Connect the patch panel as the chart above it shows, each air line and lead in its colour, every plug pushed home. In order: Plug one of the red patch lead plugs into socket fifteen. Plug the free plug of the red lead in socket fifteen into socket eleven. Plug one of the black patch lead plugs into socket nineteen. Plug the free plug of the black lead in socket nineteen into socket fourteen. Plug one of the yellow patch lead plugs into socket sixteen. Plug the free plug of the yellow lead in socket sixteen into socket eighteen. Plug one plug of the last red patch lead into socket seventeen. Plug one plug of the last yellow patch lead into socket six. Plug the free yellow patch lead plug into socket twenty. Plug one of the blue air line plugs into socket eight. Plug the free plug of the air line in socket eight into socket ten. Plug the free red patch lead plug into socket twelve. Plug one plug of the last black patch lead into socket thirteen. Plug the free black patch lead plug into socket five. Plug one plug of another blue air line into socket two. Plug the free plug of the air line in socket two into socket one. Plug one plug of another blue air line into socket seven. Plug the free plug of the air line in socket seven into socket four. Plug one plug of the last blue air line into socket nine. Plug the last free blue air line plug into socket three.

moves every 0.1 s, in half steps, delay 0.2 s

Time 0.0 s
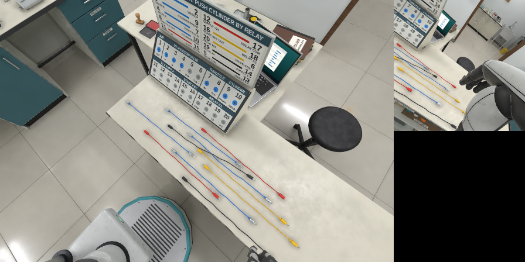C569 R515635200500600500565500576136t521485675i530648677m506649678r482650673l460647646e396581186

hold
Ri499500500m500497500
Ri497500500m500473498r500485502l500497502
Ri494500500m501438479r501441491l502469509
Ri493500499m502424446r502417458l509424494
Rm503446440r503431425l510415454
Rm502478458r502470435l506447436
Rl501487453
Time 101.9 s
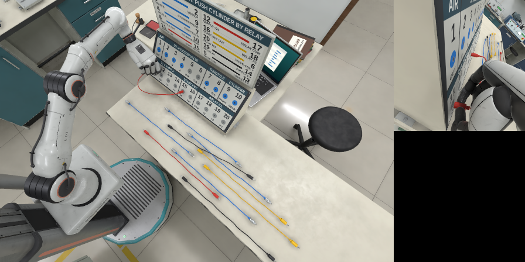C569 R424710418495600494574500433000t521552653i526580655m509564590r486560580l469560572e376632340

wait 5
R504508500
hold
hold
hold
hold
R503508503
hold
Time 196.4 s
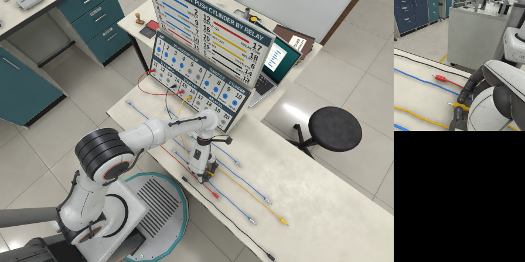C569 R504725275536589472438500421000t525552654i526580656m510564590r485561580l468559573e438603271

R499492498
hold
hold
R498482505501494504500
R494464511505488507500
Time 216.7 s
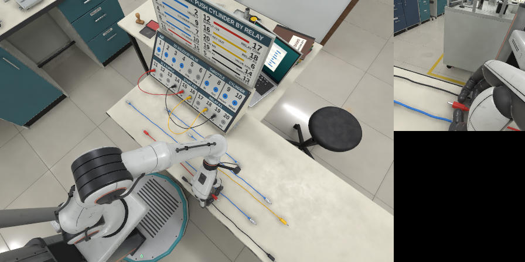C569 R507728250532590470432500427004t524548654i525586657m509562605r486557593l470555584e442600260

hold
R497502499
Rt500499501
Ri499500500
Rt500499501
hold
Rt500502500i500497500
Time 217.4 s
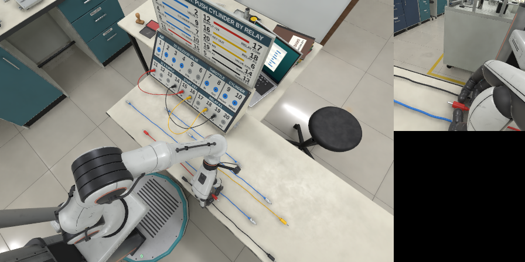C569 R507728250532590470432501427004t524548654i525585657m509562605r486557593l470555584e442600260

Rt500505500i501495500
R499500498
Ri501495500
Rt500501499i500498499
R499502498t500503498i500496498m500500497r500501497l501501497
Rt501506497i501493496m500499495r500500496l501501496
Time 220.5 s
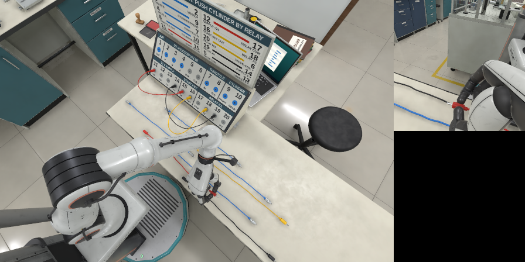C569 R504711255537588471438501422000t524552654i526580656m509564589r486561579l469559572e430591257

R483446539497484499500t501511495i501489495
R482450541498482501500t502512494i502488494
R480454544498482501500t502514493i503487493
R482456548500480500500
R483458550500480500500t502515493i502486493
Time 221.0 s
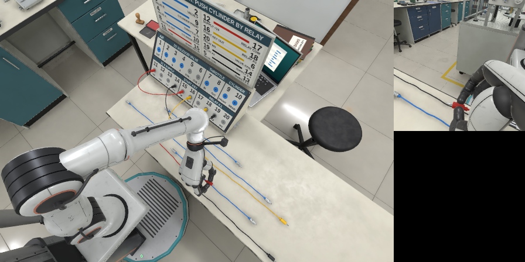C569 R500696266542588476451500413000t524552654i526580656m509564589r486561579l469559572e419586255

R481458550501480502500
R481458550501478502500
R483462551501478502500
R484464553501478504500
R484472553500476506500
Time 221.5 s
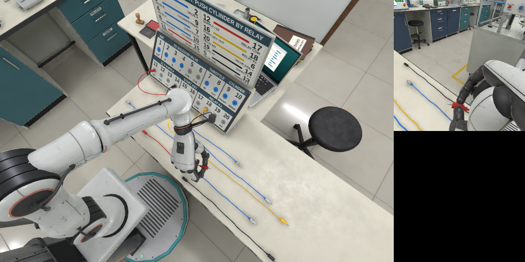C569 R496684280545588485469500405000t525553655i527579656m509564589r486561579l469559572e411583254

R482476554500476506500
R483478556501476508500
R483480556500474511500t502513494i502488494
R484486553500474511500t501511495i501490495
R486492553500476511500t501507497i500494497r500501499
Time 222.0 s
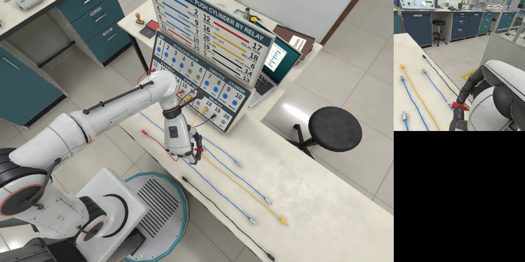C569 R491677297541591495492498400000t525553655i527579657m509564589r486561579l469559572e408583255

R486496553501476513500t501508496i500493496
R485498551501476513500t501507497i501494497
R487500550501476513500t501508496i501492496
R488504547499476515500i501493496
R489506549499476515500t502509496i502492496r499500500
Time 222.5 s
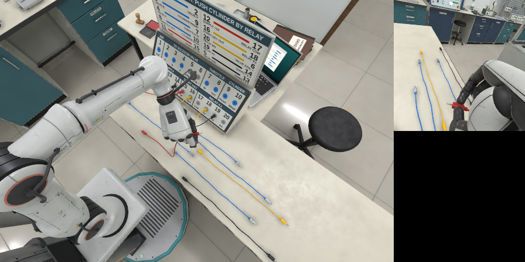C569 R487676311531595502513497401000t524552655i526580657m509564589r486562579l469559572e408584258

R489510549499476515500t502511495i502490495
R487512550499476515500t502512494i502489494
R489514549499478515500t502513493i502488493
R491514549501478513500t502515492i503486492
R491518549499476513500t502515493
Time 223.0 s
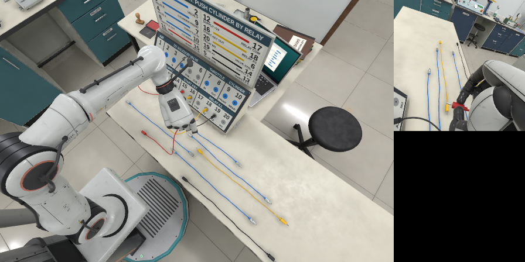C569 R483679325516599505535499406000t524553655i526580657m509564589r485561579l468559572e409586264

R491524549499476513500
R495532553499478513500
R499538552499480513500
R500544549498480511500
R503548546497480510500
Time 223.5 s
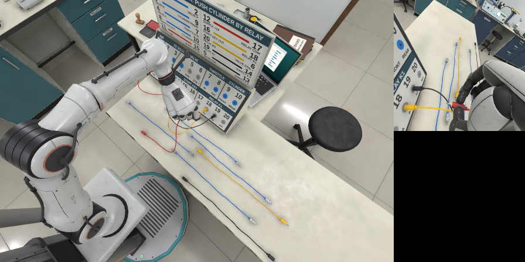C569 R480687341501600504556503417000t525553655i528580657m509564589r485561579l468559572e414593276

R503550542498482507500
R506552538498484507500
R507550536498486507500
R504540528500488504500
R503526518501492502500
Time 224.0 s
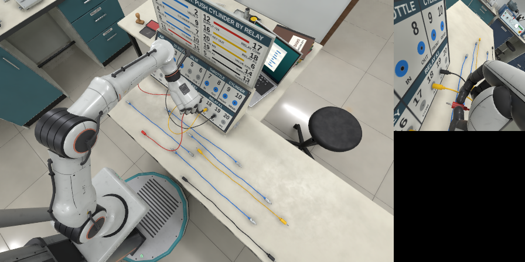C569 R480701354491600498569505427000t525553655i528580657m509564589r485561579l468559572e418603287

R503510507
Rt502513493i500488493
Rt502508496i500492496
Rt501506497i500494497
hold
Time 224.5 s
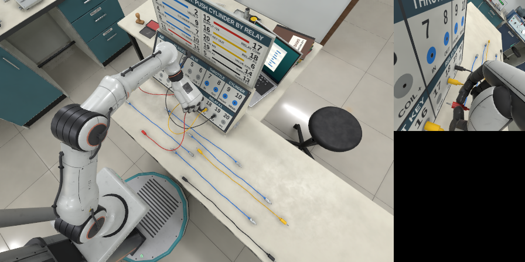C569 R481706358490599497572506431000t525553654i526580656m509564589r485561579l468559572e419606290

Rt501507497
hold
hold
R501498497
hold
hold
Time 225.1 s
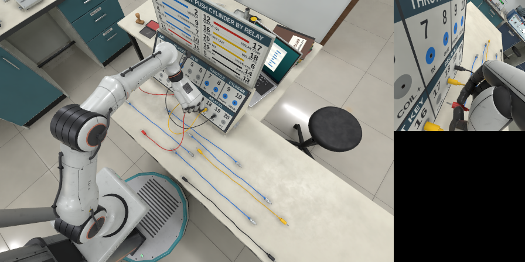C569 R481706357490599498572506431000t525552655i526580656m509564589r485561579l468559572e419606289

hold
R502500499
R507502502
R510504503499500503500
R510506505
R508504503
R505502502
hold
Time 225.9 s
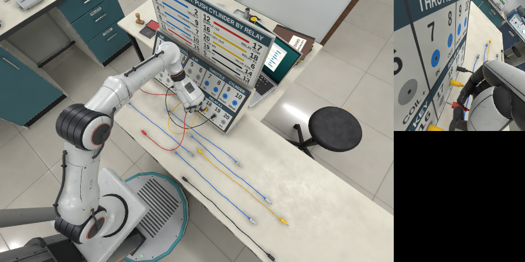C569 R483707359488599497572506431000t525552655i526580656m509564589r485561579l468559572e421608291

hold
hold
hold
Rt501510496i502491496m500500501
R500500500t501511495i502490495
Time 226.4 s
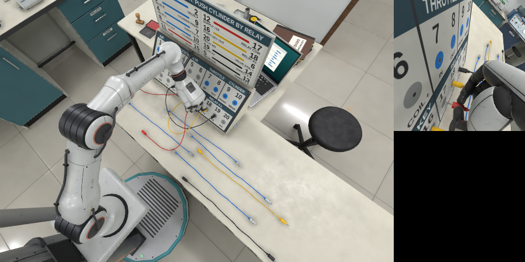C569 R484708359488599497572506431000t525552655i526580656m509564589r485561579l468559572e421609292

Rt501512495
R503502501i502489495
Rm500500499
R502500499
R502500499
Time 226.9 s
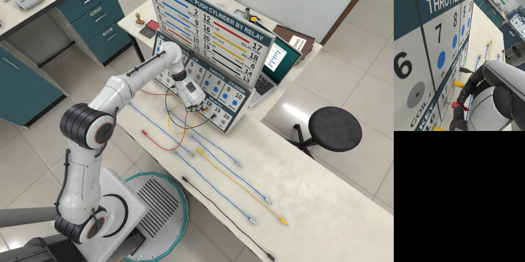C569 R484708360488599497572506431000t524553655i526580657m509564589r485561579l468559572e421609292

R503500501
R503500501
hold
R500500500
hold
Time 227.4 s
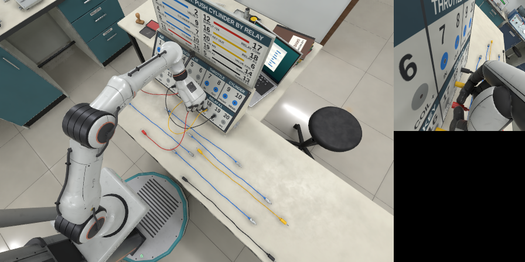C569 R485709360488599497572506431000t524553655i527580657m509564589r485561579l468559572e422610293

hold
Rt502514492i502486492
R502498499t503517490i503483490
R503498501t503517491
R503498501t502513494i502488493r500500499l500501499
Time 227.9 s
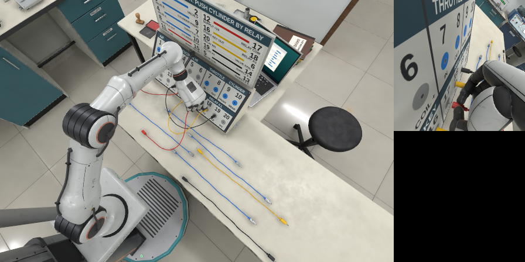C569 R485709361489599497572506431000t524553655i526580657m509564589r485561579l468559572e422610293

R502498506t502515492i499485491l501500500
Rt503517491i499483490
R501500504t504519489i502481488
R503502501t505519490i504481489
R503502501
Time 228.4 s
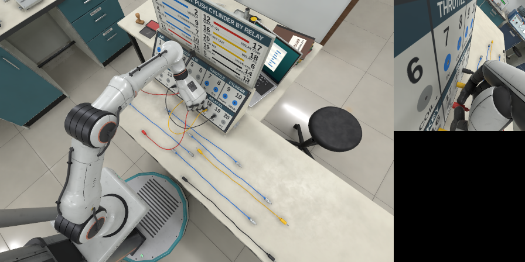C569 R485709362488599497572506431000t523553655i526580657m509564589r485561578l469559572e422612294

R503500501t505521488i504479487
R503502503t505524486i504477485r500500501
R504504505
hold
R504504505t506523487
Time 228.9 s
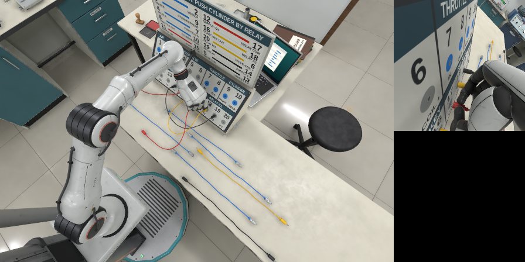C569 R486709362488599497572506431000t523554654i526580657m509564589r486561579l469559572e423612294

R506506504
R506506504
R506506504
R506508504
R505508507
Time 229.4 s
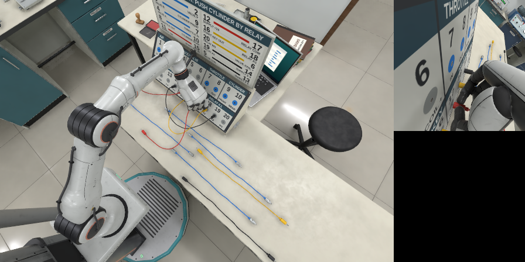C569 R486710362489599497572506430000t523554654i526580657m509564589r486561579l469559572e423613295

R505508507
R504508505
Rt505523487
hold
hold
R503506503
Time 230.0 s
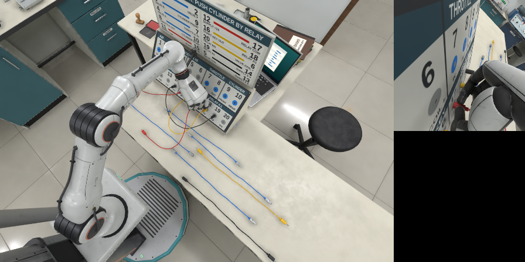C569 R487710363489599497571506430000t522554654i526580657m509564589r486561579l469559572e423614295

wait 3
R500504500
R500502500
R499502498
R499500496
R498500494
hold
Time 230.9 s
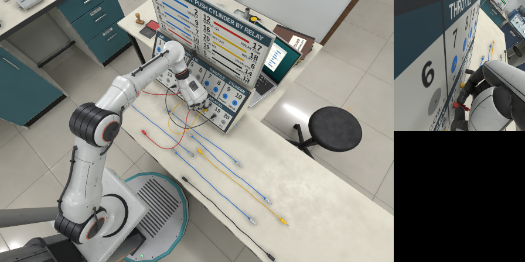C569 R487710363489599497572506431000t523554654i526580657m509564589r486561579l469559572e423614295

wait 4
Rt502512494i502488493
Rt499500500i500499500
Rt500499500i500501500
R497500497t500498500i500502500
Rt500498500i500502500
Rt500497500i500503500
R499500496t500496500i500503500
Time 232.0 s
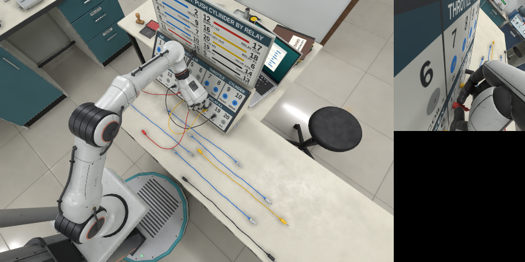C569 R486710363489599497572506431000t523552654i526582657m509564589r486561579l469559572e423613295

Rt499496500
Rt499496500i499503500
Rt499496501
Rt499496501i499503501
hold
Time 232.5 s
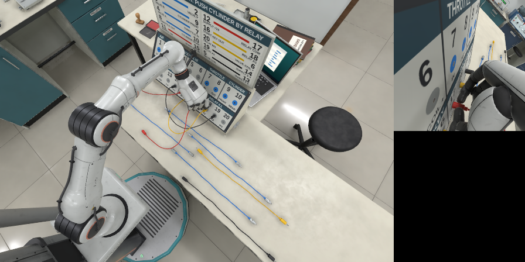C569 R486710363488599497572507431003t524550653i526584656m509564589r486561579l469559572e423613295

Rt499496501
Rt499496502
hold
R498500494
R495498491
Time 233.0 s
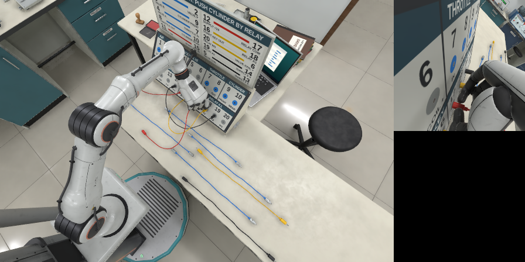C569 R486710363488599497572507431005t523548654i526584656m509564589r486561579l469559572e423613295

R492496490t498497501i500503502
R492494490t498498501
R494492490
R494492490t499500500
R495490491t500501499
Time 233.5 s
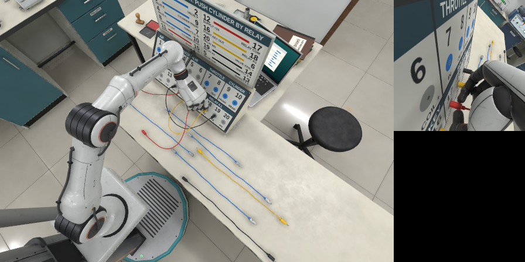C569 R485709362488599497572506431008t522546655i526585658m509564589r486561579l469559572e422611293

R497488493t501503499i500500499
R498488494t502503500i500499499m500498507r500500504l500499502
R497488493t502502500i500498499m500499508r500499506l501497508
R497488493m500501510r500495507l501498505
R498492494m500500509r500497508l502497505
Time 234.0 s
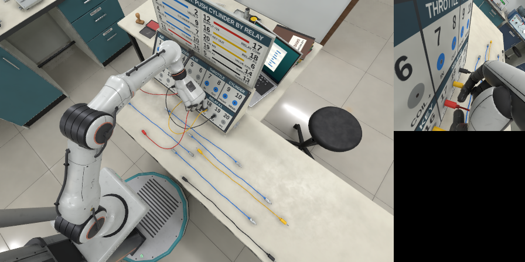C569 R484707360489599497572506431006t523548655i526586657m509563590r486561580l469559573e421609292

Rm499499507r500500505l501498504
Ri499500500m499500503r500501505
Rm500500502r500500503l500500503
Rt500499500i499501500m500500502
R500484494t501498500i500502500r500499502l500501502
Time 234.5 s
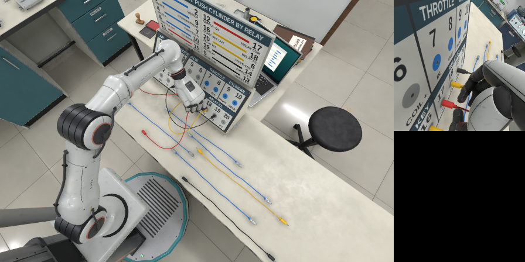C569 R483705359489599497572506431004t524549655i526585657m509562603r486558591l470555582e421608291

R498464490i500501499
R496448478501494504500
R496442461503488507500t500499500
R499450447506482510500
R499462442507480512500
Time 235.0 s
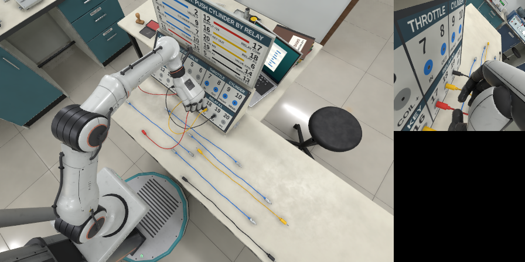C569 R483697356487599497574508433006t525547655i525587656m509562605r486557594l469555584e419601285

R500470440507478512500
R501476442507476512500
R503482445506476510500
R504486449505476509500
R504490454507476506500
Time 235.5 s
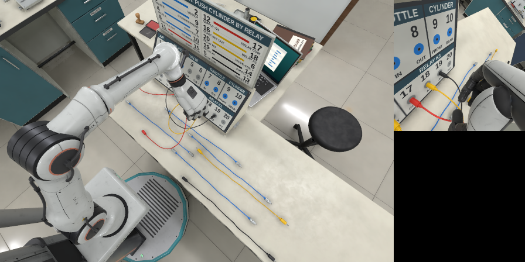C569 R482689343477597500584520449007t525546655i525587656m509562605r486557594l469555584e415590270

R505492457507474506500
R508496459506474504500
R507500463506474504500
R508502465506474504500
R509502467507474502500
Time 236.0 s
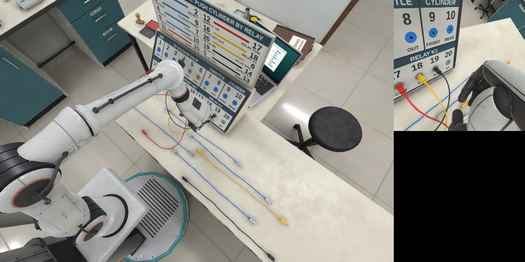C569 R483687329470595499592529475007t525546655i525587656m509562605r486557594l469555584e410583254

R509504467507474502500
R509506469506476500500
R509508469508476499500
R508510471509474501500
R508512471511474500500
